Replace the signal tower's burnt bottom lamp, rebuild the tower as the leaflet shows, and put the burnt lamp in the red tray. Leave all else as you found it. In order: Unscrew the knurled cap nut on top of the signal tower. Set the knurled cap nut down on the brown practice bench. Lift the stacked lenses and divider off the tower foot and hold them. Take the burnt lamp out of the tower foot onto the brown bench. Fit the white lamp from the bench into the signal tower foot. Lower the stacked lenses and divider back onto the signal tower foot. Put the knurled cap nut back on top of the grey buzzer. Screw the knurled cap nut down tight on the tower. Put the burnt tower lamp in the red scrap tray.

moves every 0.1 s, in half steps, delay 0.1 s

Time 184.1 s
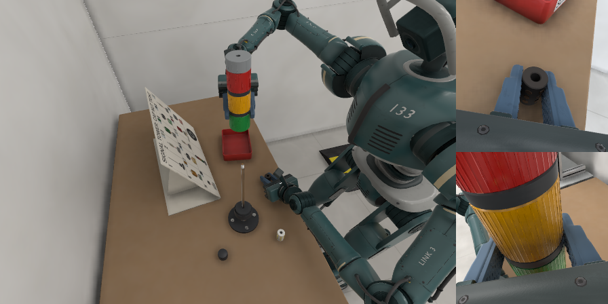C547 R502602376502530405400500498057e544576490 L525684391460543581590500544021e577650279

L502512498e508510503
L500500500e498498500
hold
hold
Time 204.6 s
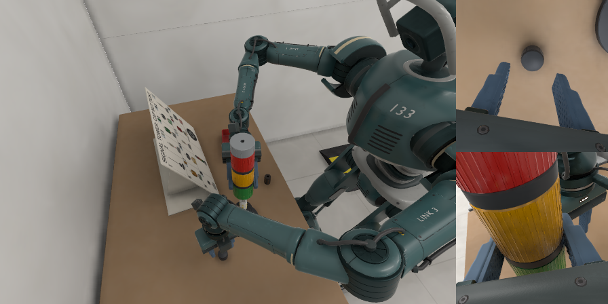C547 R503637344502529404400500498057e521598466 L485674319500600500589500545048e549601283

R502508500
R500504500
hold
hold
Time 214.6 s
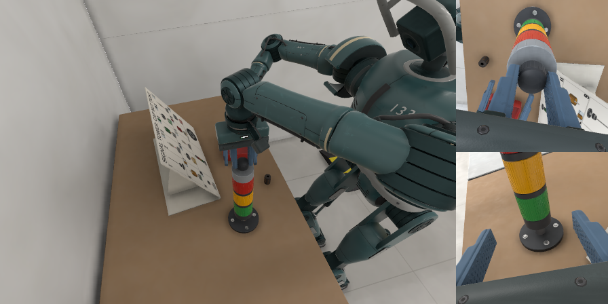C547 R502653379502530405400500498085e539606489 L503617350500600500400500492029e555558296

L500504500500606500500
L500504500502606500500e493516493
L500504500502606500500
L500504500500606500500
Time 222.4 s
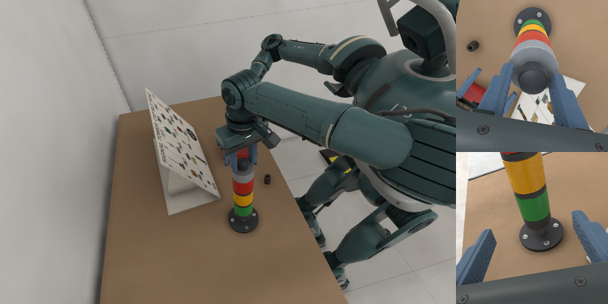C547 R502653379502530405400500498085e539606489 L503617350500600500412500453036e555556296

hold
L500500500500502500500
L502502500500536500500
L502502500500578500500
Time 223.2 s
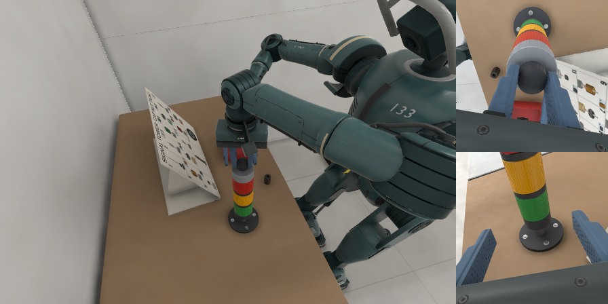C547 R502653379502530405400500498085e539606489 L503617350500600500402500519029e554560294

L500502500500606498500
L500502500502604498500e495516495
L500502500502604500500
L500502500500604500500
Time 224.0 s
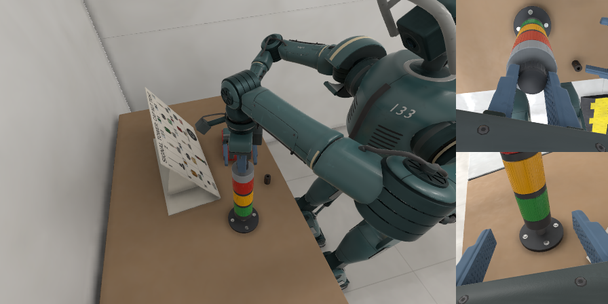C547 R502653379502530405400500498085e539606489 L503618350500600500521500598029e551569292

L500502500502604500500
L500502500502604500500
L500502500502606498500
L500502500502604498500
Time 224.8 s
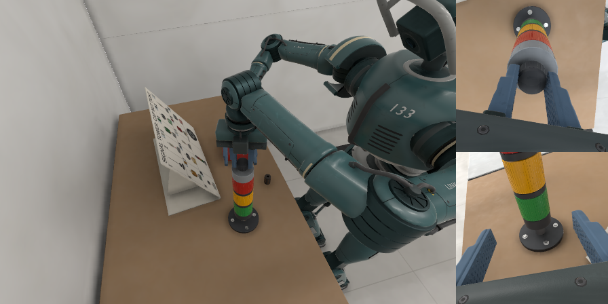C547 R502653379502530405400500498085e539606489 L503618350499600500597501477029e549575291

L502502500500606498500
L502502500500606498500
L502502500500604498500
L502502500500604498500
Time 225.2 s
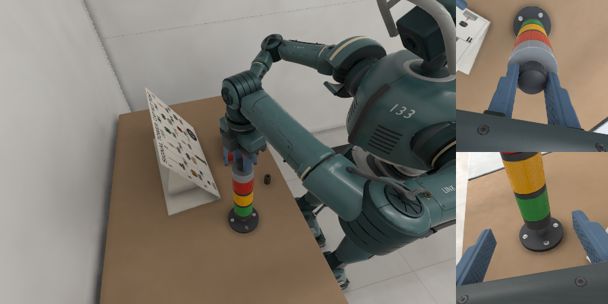C547 R502653379502530405400500498085e539606489 L503618350499600500552500414029e548578291

L502502500500606498500
L502502500500604498500
L502502500500604498500
L502502500500602498500
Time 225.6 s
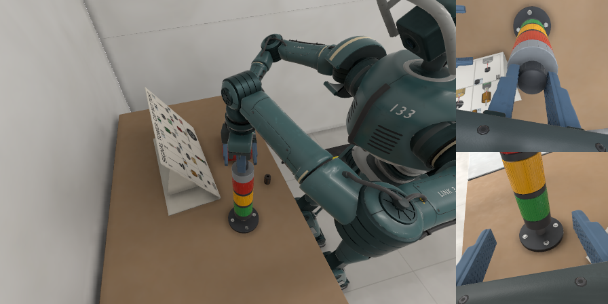C547 R502653379502530405400500498085e539606489 L503618350499600500475500403029e547580291

L502502500500570498500
hold
hold
L502502500500500498500
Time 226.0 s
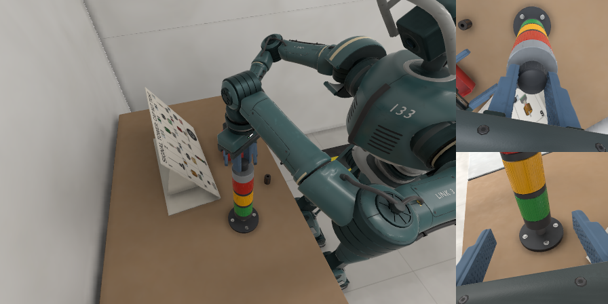C547 R502653379502530405400500498085e539606489 L503618350499600500431500427029e547582291

hold
L502502500500500498512
hold
hold
hold
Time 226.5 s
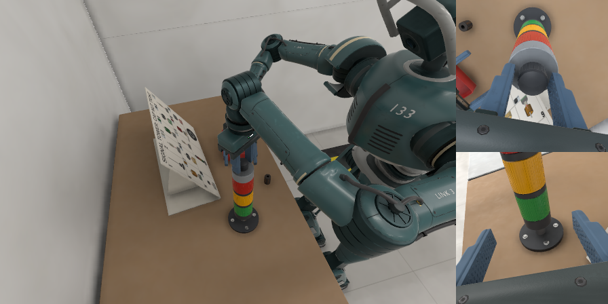C547 R502653379502530405400500498085e539606489 L503618350500600500431500428041e547582291

L500500500500496500500
L500500500500464500500e502490498
L500500500498422500500
L500500500498402500500
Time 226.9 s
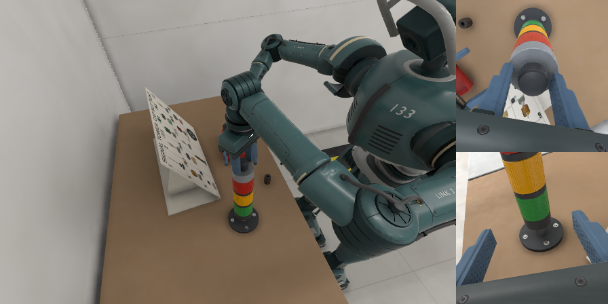C547 R502653379502530405400500498085e539606489 L503618350500600500439500420041e547581291

L500500500500398500500
L500498500500394500500
L500500500500394500500
L500500500498396500500
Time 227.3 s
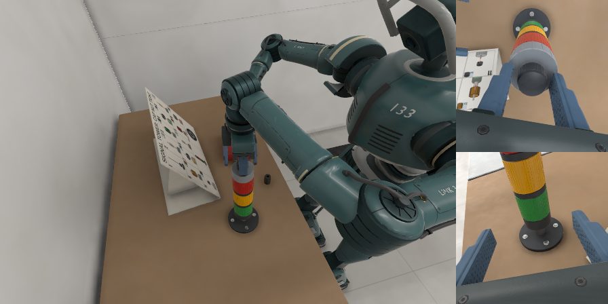C547 R502653379502530405400500498085e539606489 L503618350500600500512500401041e547579291

L500500500498396500500
L500500500500396502500e504484499
L500500500500396502500
L500500500500396500500
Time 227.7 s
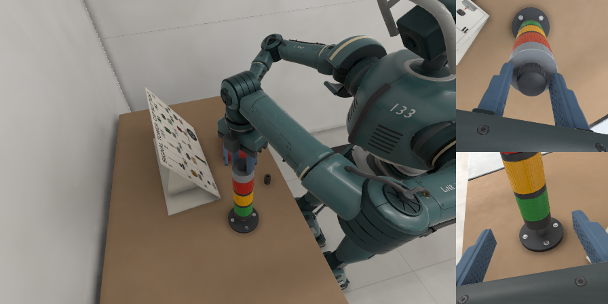C547 R502653379502530405400500498085e539606489 L503618350500600500579500439041e548577291

L500500500500396500500
L500498500500396500500
L500500500500396500500
L498500500500396500500e506482503
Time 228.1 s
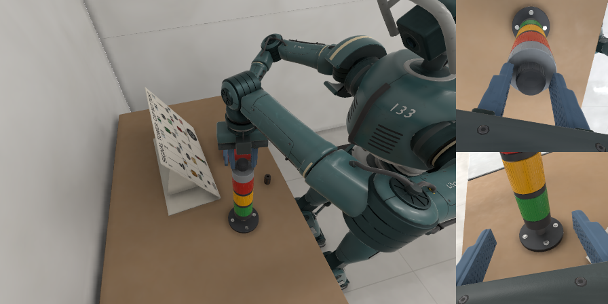C547 R502653379502530405400500498085e539606489 L503618350500600500599500513041e549574291

L500500500498396500500
L500500500498396500500
L500500500500396500500
L500500500500394500500
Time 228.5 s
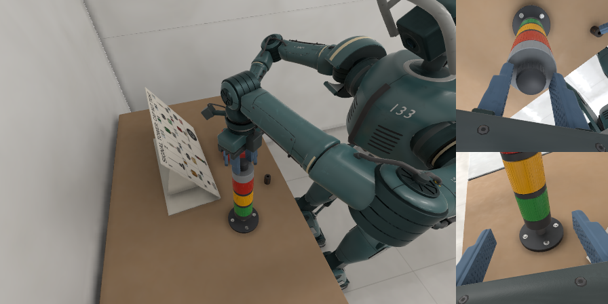C547 R502653379502530405400500498085e539606489 L503618350500600500560500580041e550571292

L500500500500396500500
L500498500498396500500
L500500500498396500500e507476507
L500500500500396500500
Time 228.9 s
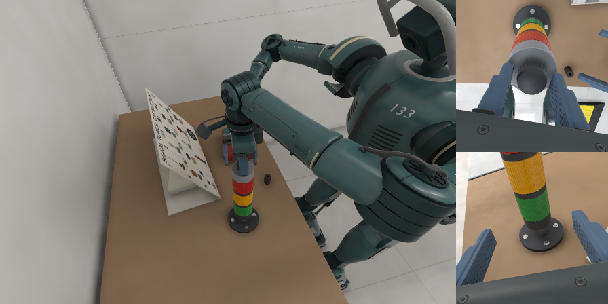C547 R502653379502530405400500498085e539606489 L503618350500600500485500599041e551568292

L500500502500396500500
L500500500498396500500
L500500500498396500500
L502498500500396500500
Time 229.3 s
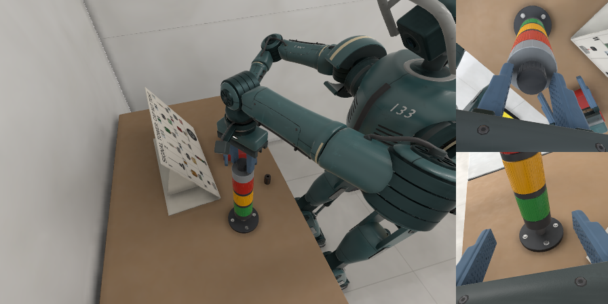C547 R502653379502530405400500498085e539606489 L503618350500600500419500559041e552563293

R500500500 L500500500500396500500
L500500500498396500500
L500500502498398500500
L500498500500430500500
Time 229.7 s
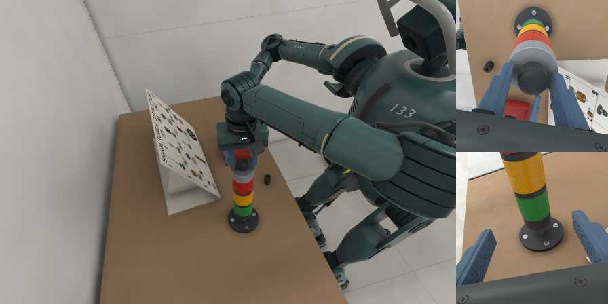C547 R502653379502530405400500498085e539606489 L503618350500600500401500484041e554559295

hold
L500500500500496500500
hold
L500500500500500500478
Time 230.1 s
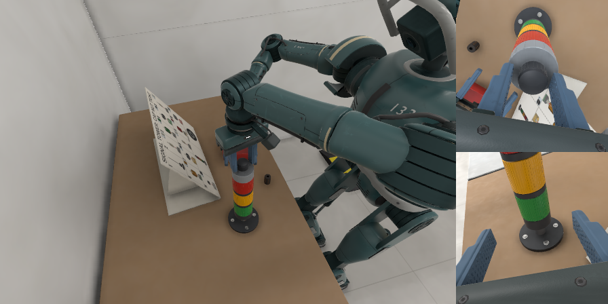C547 R502653379502530405400500498085e539606489 L503618350500600500411500454041e555557296

hold
hold
hold
L502500500500504500500
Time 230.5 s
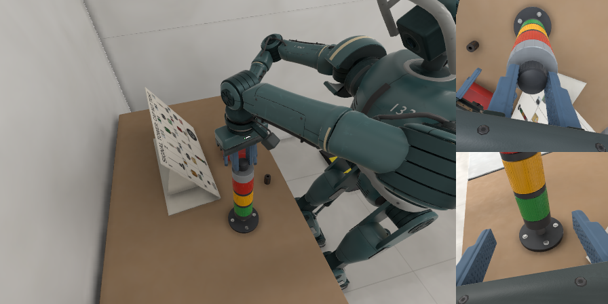C547 R502653379502530405400500498085e539606489 L503618350500600500411500454029e555557296

L502500500500536500500
L502500500500578500500
L502500500500600500500e493516493
L502500500500604500500
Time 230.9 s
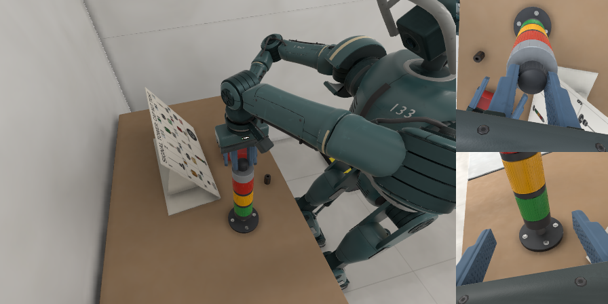C547 R502653379502530405400500498085e539606489 L503618350500600500402500481029e554559295

L502500500502606500500
L500500500502606500500
L500500500502604500500
L500502500502604500500
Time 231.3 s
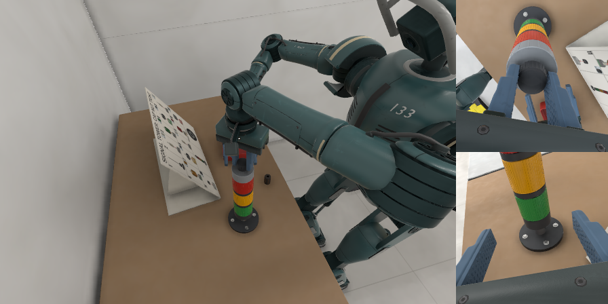C547 R502653379502530405400500498085e539606489 L503618350500600500417500556029e553563293

L500502500502604500500
L500502500502606500500
L500502500502606498500
L500502502502604498500
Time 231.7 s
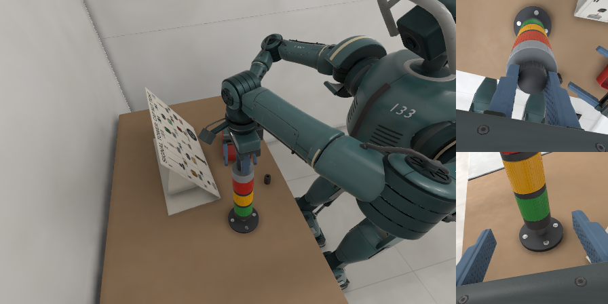C547 R502653379502530405400500498085e539606489 L503618350500600500482500598029e551568292

L500502502502604500500e496512497
L500502502502604500500
L500502502502604498500
L500502502502604498500
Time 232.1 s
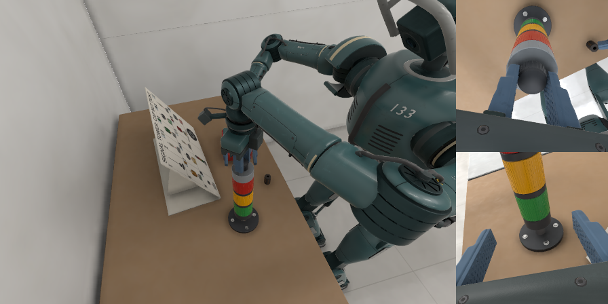C547 R502653379502530405400500498085e539606489 L503618350500600499558501582029e550571291

L500502502502606498500
L502502502502606498500
L502502502502604498500
L502502502502604498500
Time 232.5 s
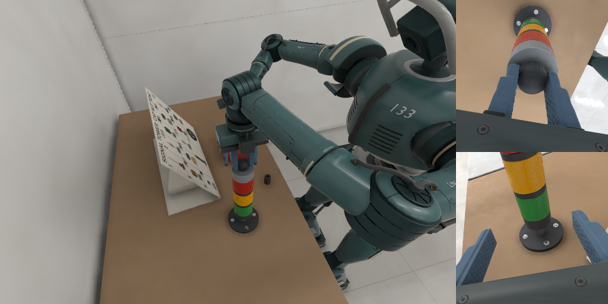C547 R502653379502530405400500498085e539606489 L503618350499600499599501516029e549574291

L502502502501606496500
L502502502500606498500
L502502502500604498500
L502502502500604498500
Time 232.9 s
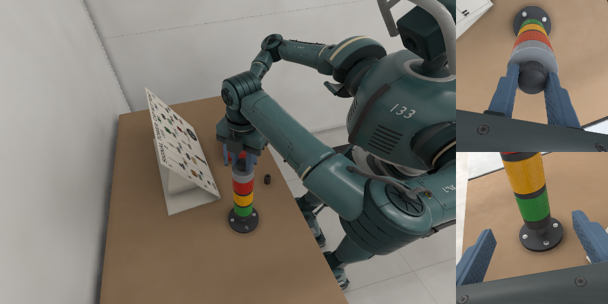C547 R502653379502530405400500498085e539606489 L503618350499600500580501441029e548577291

L502502502500604498500e498506502
L502502502500606498500
L502502500500604498500
L502502500500604498500
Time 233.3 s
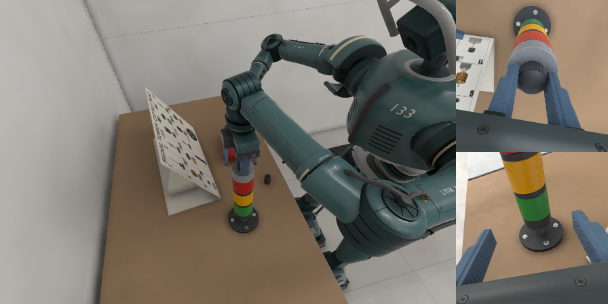C547 R502653379502530405400500498085e539606489 L503618350499600500514500401029e547579291

L502502500500606498500
L502502500500602498500
L502502500500568498500
L502502500500528498500
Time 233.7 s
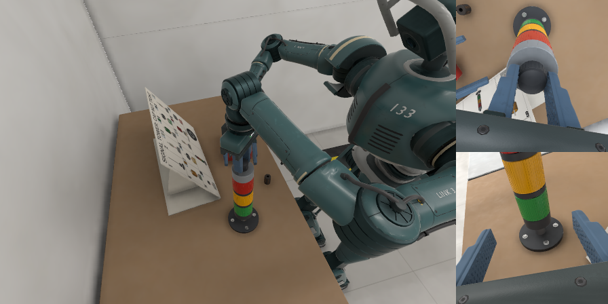C547 R502653379502530405400500498085e539606489 L503618350499600500440500420029e547581291

hold
hold
L502502500500498498512
hold
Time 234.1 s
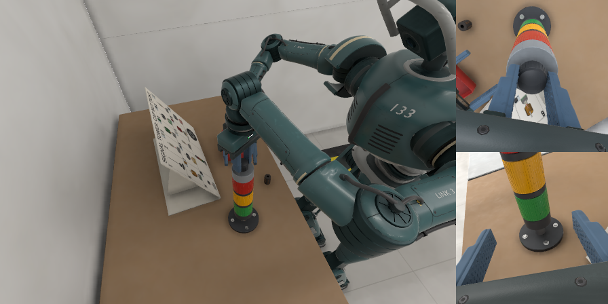C547 R502653379502530405400500498085e539606489 L503618350499600500430499428029e547582291

hold
hold
L500500500500498500500
L500500500500464500500
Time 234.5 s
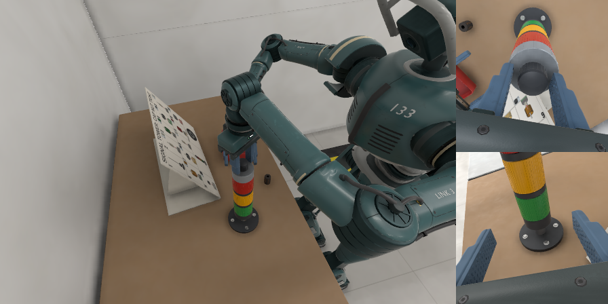C547 R502653379502530405400500498085e539606489 L503618350500600500431500428041e547582291

L500500500498422500500
L500498500498400500500
L500500500500396500500
L500500500500396500500e504486499
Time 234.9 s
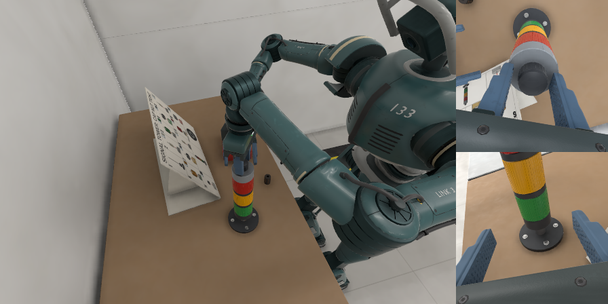C547 R502653379502530405400500498085e539606489 L503618350500600500472500404041e547581291

L500500500500396500500
L500498500500394500500
L500500500498396500500
L500500500498396500500
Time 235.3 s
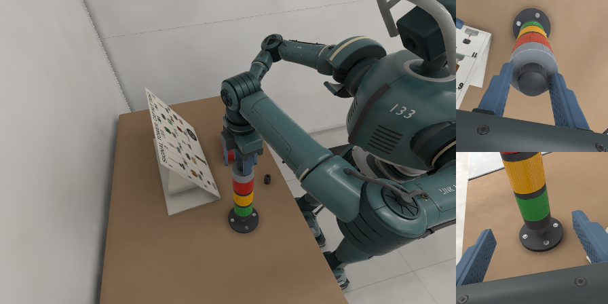C547 R502653379502530405400500498085e539606489 L503618350500600500549500413041e548578291

L500500500500396500500
L500500500500394502500
L500500500498394500500
L500500500500396500500e504484501
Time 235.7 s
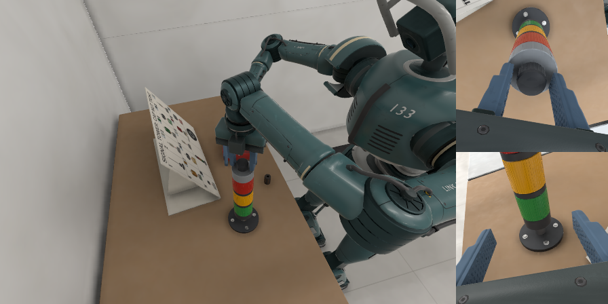C547 R502653379502530405400500498085e539606489 L503618350500600500597500475041e548576291

L500500500500396500500
L500500500500396500500
L500500500498396500500
L500500500498396500500
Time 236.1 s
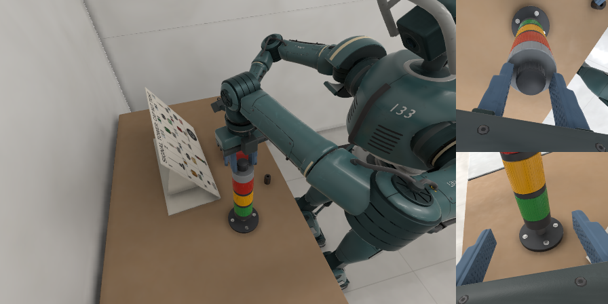C547 R502653379502530405400500498085e539606489 L503618350500600500586500551041e549573291

L500500500500396500500e508480499
L500500500500396502500
L500498500498394500500
L500498500498396500500
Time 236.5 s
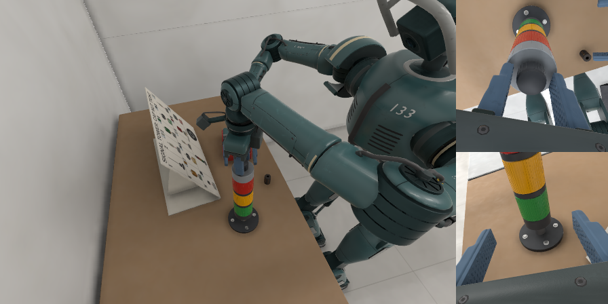C547 R502653379502530405400500498085e539606489 L503618350500600500524500597041e550569291

L500500500500396500500
L500500500500396500500
L500500500500396500500
L500500500498396500500
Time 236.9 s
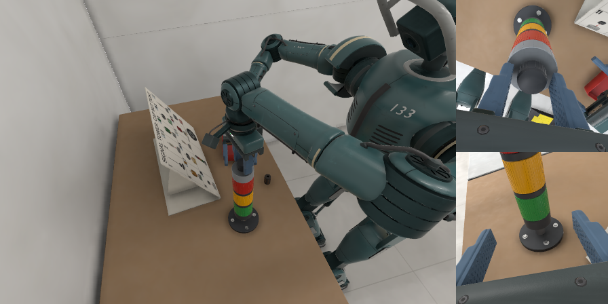C547 R502653379502530405400500498085e539606489 L503618350500600500447500585041e551566292

L500500500498396500500e509474510
L498500500500394500500
L500498500500396500500
L500500500500396500500
